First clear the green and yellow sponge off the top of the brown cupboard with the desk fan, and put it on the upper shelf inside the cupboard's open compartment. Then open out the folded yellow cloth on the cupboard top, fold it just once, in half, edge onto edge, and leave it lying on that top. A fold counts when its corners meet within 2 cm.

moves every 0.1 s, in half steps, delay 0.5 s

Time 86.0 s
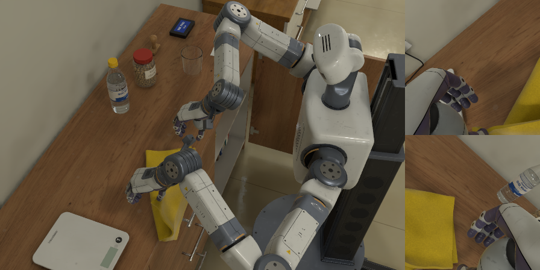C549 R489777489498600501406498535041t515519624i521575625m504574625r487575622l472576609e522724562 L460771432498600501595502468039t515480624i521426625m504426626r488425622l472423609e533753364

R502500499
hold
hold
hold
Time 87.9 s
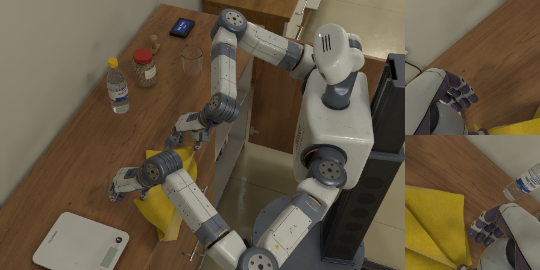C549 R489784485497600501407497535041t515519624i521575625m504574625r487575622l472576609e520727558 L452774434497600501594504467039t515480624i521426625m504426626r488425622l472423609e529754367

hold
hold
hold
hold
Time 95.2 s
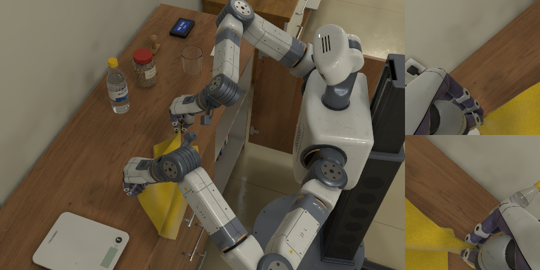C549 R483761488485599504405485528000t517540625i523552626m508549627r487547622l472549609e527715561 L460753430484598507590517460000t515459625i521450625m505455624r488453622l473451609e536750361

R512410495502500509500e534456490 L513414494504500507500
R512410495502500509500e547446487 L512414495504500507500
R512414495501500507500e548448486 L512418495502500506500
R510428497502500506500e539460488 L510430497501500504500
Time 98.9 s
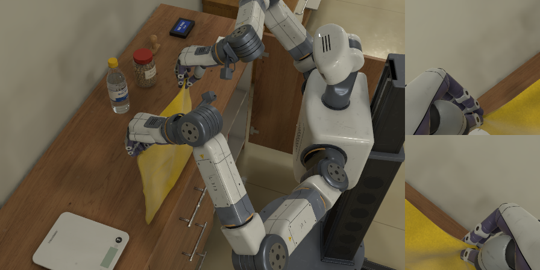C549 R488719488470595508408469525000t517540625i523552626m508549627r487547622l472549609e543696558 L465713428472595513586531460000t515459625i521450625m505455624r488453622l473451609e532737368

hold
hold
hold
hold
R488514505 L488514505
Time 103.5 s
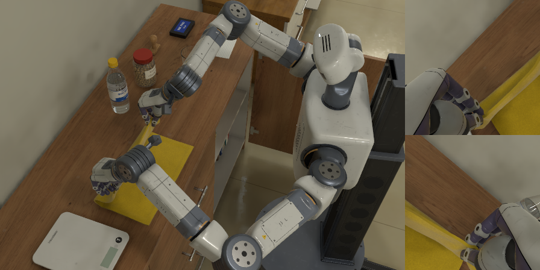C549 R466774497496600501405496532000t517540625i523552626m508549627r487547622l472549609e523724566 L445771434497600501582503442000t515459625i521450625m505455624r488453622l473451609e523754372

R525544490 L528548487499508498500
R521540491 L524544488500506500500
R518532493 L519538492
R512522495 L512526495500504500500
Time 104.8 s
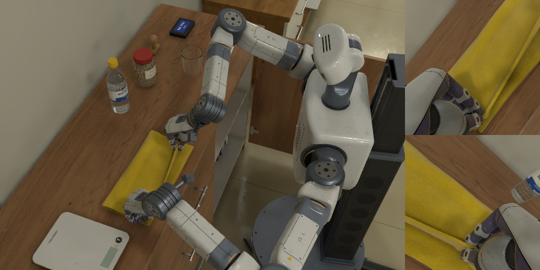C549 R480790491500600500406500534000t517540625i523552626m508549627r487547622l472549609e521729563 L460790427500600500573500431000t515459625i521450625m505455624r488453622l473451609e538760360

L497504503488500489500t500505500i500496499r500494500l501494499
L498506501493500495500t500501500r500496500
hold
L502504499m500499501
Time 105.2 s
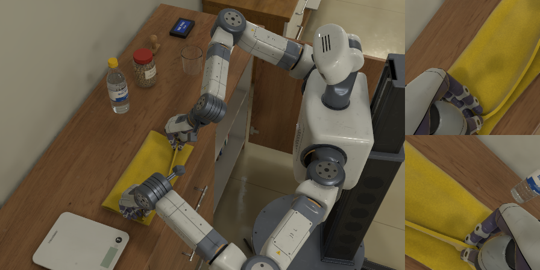C549 R480790491500600500406500534000t517540625i523552626m508549627r487547622l472549609e521729563 L458790430511599490572485432013t515467624i521438626m504441626r487439622l471438610e528759367

hold
hold
hold
hold
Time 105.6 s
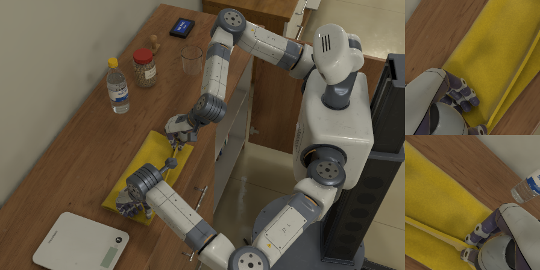C549 R480790491500600500406500534000t517540625i523552626m508549627r487547622l472549609e521729563 L457791430518597483571476434027t515474624i521432625m504432625r487431622l472429609e525758370

L500506500
L500508500m501499500
L500510500
hold
Lm500498501
Li500499501m500497501
hold
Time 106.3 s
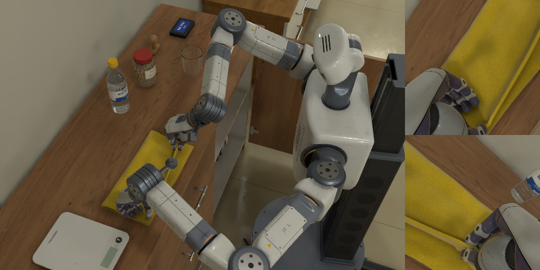C549 R480790491500600500406500534000t517540625i523552626m508549627r487547622l472549609e521729563 L457792430517597483571476434027t515474624i521432625m504432625r487431622l472429609e525758369

Li500498501
hold
Lt498514500
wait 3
Lt499505500
hold
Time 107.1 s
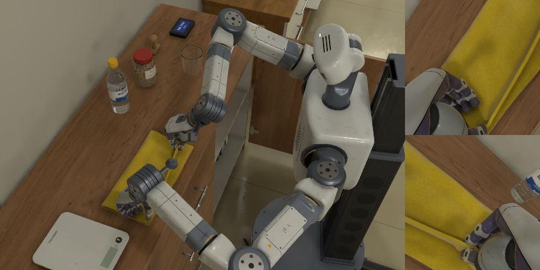C549 R480790491500600500406500534000t517540625i523552626m508549627r487547622l472549609e521729563 L457792430517597484571477434027t515474624i521433626m504432625r487431622l472429609e525758369

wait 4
L500510497
L500514497
L500516497
L500518497
hold
hold
hold
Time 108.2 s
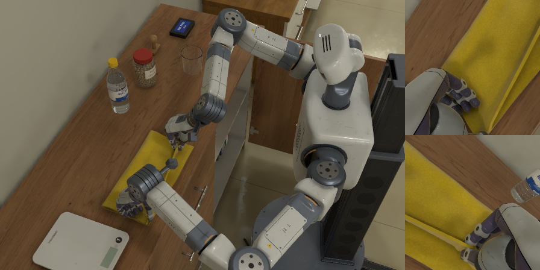C549 R480790491500600500406500534000t517540625i523552626m508549627r487547622l472549609e521729563 L457792431517597484571477434035t514483624i521434625m504433624r487431622l472429609e525759369

Lt500499500
Lt498513500
Lt496519500
hold
Lt497514499
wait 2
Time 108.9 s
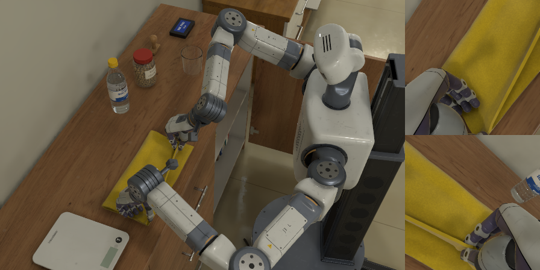C549 R481790491500600500406500534000t517540625i523552626m508549627r487547622l472549609e521729563 L457792431516597484571477433035t514484624i521435625m504434624r487432622l472429609e525759369

hold
hold
hold
Rt502531485i496482492m497490494r500502500l499502500
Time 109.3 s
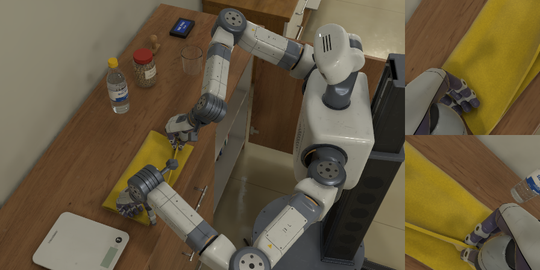C549 R481790491500600500406500534000t517540625i523552626m508549627r487547622l472549609e521729563 L457792431516597484571477433057t510506624i521435625m504434624r487431622l472429609e525759369

Rt499511494i498500499m497503498r499512501l498510501
Rt498488499i499516500m499518499r499522501l499522501
Rt498479500i500521500m500527501r499523500l501523500
Rt499475500i498522498m500523499r501515499
Rt499485500i498511499m499511499r501508499l501509499
Rt500495500i498503499m499501499
Ri500499500l500502500
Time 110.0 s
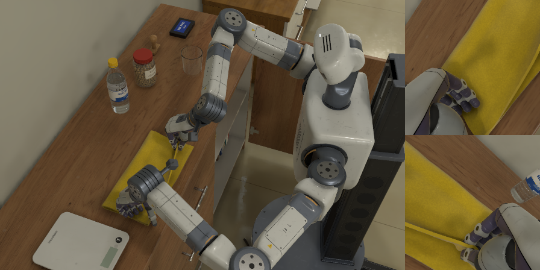C549 R481790491500600500406500534000t517541624i523554627m504551626r487554622l471555610e521729563 L457792431516597484571477433058t510507624i521435625m504434624r487431622l472429609e525759369

Rt500501500m500499500
Rt500501500
R507502496
R525500487e502488493
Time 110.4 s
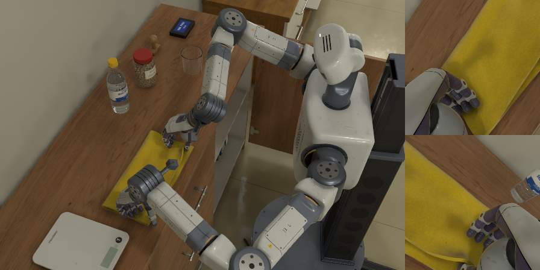C549 R481790491500600500406500534043t515518624i521576625m504576625r487574622l472576609e521729563 L457792431516597484571477433058t510507624i521435625m504434624r487431622l472429609e525759369

R546492477e504480486
R561480470e506474479
R558470473
R539460481
R518466490
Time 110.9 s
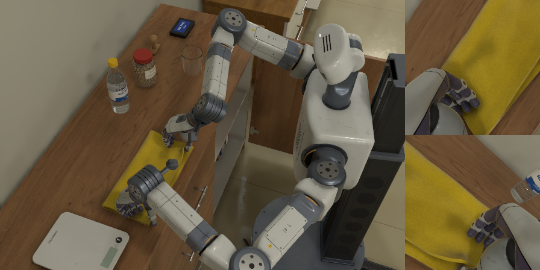C549 R483790491500600500406500534041t515519624i521575625m504574625r487575622l472577609e521728563 L457792431516597484571477433058t510507624i521435625m504434624r487432622l472429609e525759369

hold
R499496498
hold
hold
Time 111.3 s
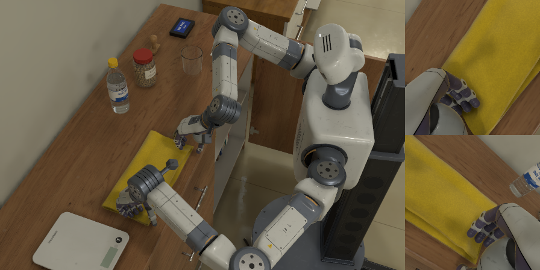C549 R493785486499600500406499534041t515519624i521575625m504574625r487575622l472577609e522724559 L457792431516597484571477433058t510507624i521434625m504433624r487431622l472429609e525759369

hold
hold
hold
R496504498
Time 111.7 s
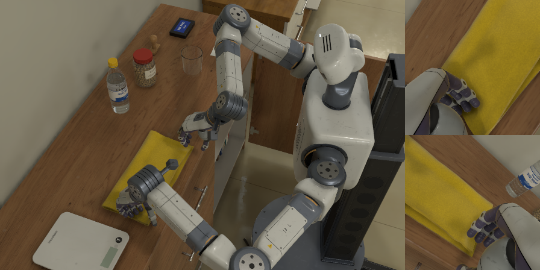C549 R494782486500600500406500534041t515519624i521575625m504574625r487575622l472577609e523722559 L457792431516597484571477433058t510507624i521434625m504433624r487431622l472429609e525759369

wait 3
R502494499 L500500497
R504486499500498500500e503494500 L500484497e497486503
R509476498501498502500e507484499 L503466497499498498500
R513468497500496503500e511478501 L507450496501496502500
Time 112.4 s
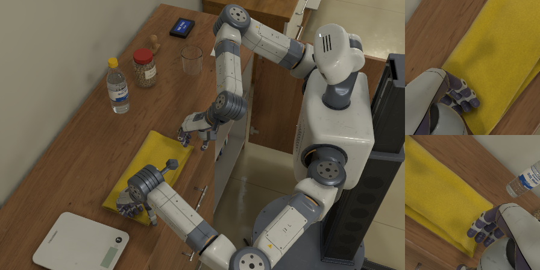C549 R494782486500600500406500534041t515519624i521575625m504574625r487575622l472577609e522723559 L457792431516597484571477433058t510507624i521434625m504433624r487431622l472429609e525759369

R519460497501496504500 L522442492505492506500
R520454496 L534438487508486509500
R520452496503498503500 L547434482512482514500
R519454497501496504500 L555432478511478517500
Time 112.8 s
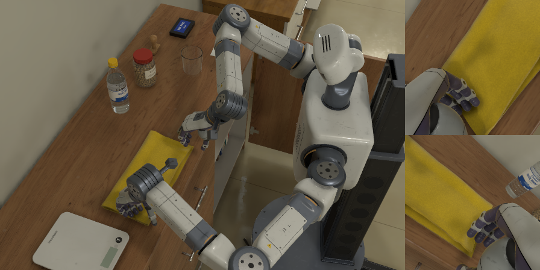C549 R494780485500600500406500534041t515519624i521575625m504574625r487575622l472577609e523721559 L457789430517597484571476434061t510507624i521431626m505430625r487431622l472429609e525757369

R519458497 L559434477513478518500
R514464498500496503500 L556436480511478517500
R510474497501498502500 L544450484510482512500
R507482499 L532464489508486509500
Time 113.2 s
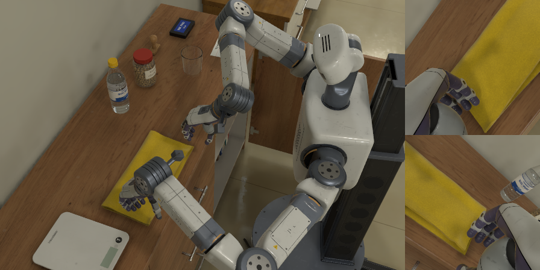C549 R498772485497600501405497532041t515519624i521575625m504574625r487575622l472577609e526716559 L463778428513599489577483439061t510507624i521431626m505430626r487431622l472429609e531754365

R504490499 L518480493
hold
hold
hold
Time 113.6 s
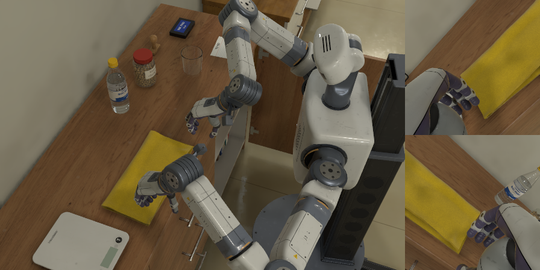C549 R501765484495600501405495529041t515519624i521575625m504574625r487575622l472577609e528713560 L473765425502600498587497450061t510507624i521431626m505430626r487431622l472429609e542753358

hold
hold
hold
R503500500
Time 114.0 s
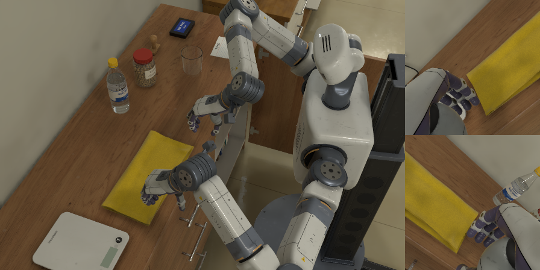C549 R501763484495600501405495529041t515519624i521575625m504574625r487575622l472577609e528712559 L475763424500600500588500453061t510507624i521431626m505430626r487431622l472429609e544753357

hold
hold
hold
hold
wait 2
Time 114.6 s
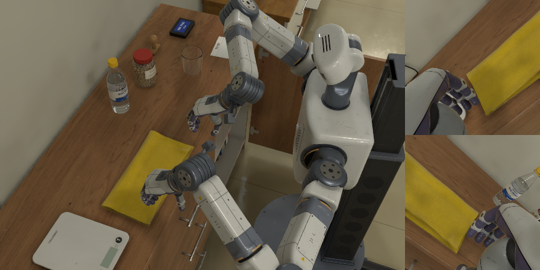C549 R502763484495600501405495529041t515519624i521575625m504574625r487575622l472577609e528712559 L475763424500600500588500453061t510507624i521431626m505430626r487431622l472429609e544753357

hold
hold
hold
hold
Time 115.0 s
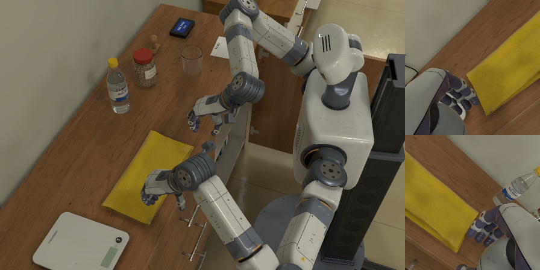C549 R502763484495600501405495529041t515519624i521575625m504574625r487575622l472577609e528712559 L475763424500600500588500453061t510507624i521431626m505430626r487431622l472429609e544753357

hold
hold
hold
hold
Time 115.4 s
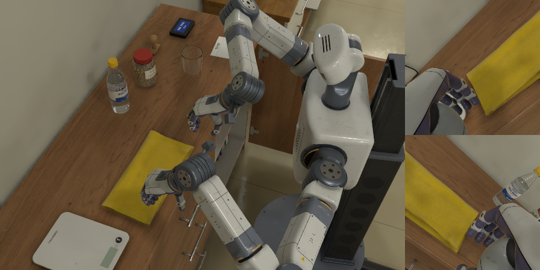C549 R502763484495600501405495529041t515519624i521575625m504574625r487575622l472577609e528712559 L475763424500600500588500453061t510507624i521431626m505430626r487431622l472429609e544753357

done
